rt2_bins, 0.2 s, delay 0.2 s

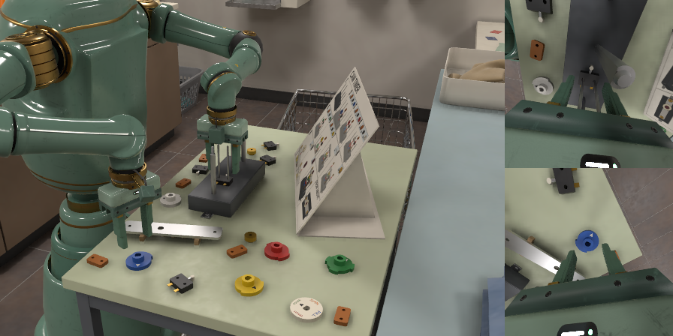R 336 -348 67, 0 0 -100, -44 -90 0, 48. L 410 -34 83, 1 1 -100, 100 -6 1, 53. Base. Camera 814 -1149 662, -26 86 -44, 96 29 0

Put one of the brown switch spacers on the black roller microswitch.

0 128 128 128 128 128 128 143 128 127 148 127 130 128 133 128 128 128
